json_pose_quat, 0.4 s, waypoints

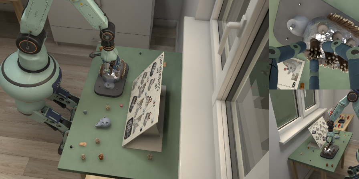R 340 40 121, 0 0 -100, 9 100 0, 32, tips 0 -24 146, 21 12 146, -21 12 146. Base. Camera 583 -963 1210, -7 62 -78, 99 13 2
{"arm": {"position": [0.340, 0.040, 0.121], "rotation": [0.000, 0.047, 0.999, 0.000], "gripper": 0.032, "thumb": [0.000, -0.024, 0.146], "index": [0.021, 0.012, 0.146], "middle": [-0.021, 0.012, 0.146]}, "base": [0.000, 0.000, 0.000]}

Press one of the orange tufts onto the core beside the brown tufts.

{"arm": {"position": [0.333, 0.075, 0.170], "rotation": [-0.002, 0.069, 0.998, -0.009], "index": [0.021, 0.013, 0.146]}}
